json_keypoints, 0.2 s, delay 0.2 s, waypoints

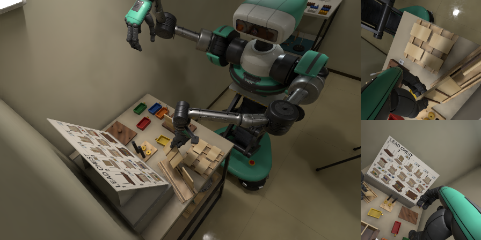R 472 -281 1298, 0 0 -100, 100 -1 0, 53, tips 15 13 124, 24 81 126, 6 81 125, -10 40 66, -21 39 60. L 592 -77 943, 55 -36 -76, 76 -16 63, 2, tips 15 -37 124, 24 -54 125, 6 -54 125, -10 -43 56, -22 -42 51. Base. Camera 862 297 1672, -41 -48 -78, -67 74 -9
{"right": {"points": [471.9, -281.0, 1418.2, 435.4, -280.4, 1298.2, 508.0, -281.3, 1298.1], "thumb": [15.2, 13.3, 124.4], "index": [23.7, 81.0, 125.6], "middle": [6.3, 80.7, 125.4], "ring": [-10.0, 40.3, 66.2], "little": [-21.1, 39.2, 59.9]}, "left": {"points": [526.7, -34.1, 1033.6, 600.6, -78.9, 949.6, 584.0, -75.4, 936.0], "thumb": [14.8, -37.2, 124.1], "index": [23.7, -53.6, 125.5], "middle": [6.3, -54.3, 125.3], "ring": [-10.4, -42.9, 55.9], "little": [-21.9, -42.2, 50.8]}, "base": [0.0, 0.0, 0.000]}

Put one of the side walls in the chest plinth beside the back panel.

{"right": {"points": [479.9, -280.1, 1402.7, 448.0, -266.6, 1284.4, 503.5, -274.3, 1281.9], "thumb": [15.2, 20.3, 123.9], "index": [23.3, 75.8, 125.1], "middle": [6.6, 75.4, 124.9], "ring": [-10.1, 40.4, 65.9], "little": [-20.8, 39.2, 59.9]}, "left": {"points": [524.5, -15.0, 1055.7, 590.3, -73.0, 973.2, 573.4, -73.3, 962.4], "thumb": [16.4, -47.6, 120.6], "index": [21.8, -46.6, 122.5], "middle": [6.4, -51.4, 124.4], "ring": [-10.6, -43.1, 55.7], "little": [-21.4, -42.2, 50.7]}, "base": [0.1, -0.5, 0.001]}
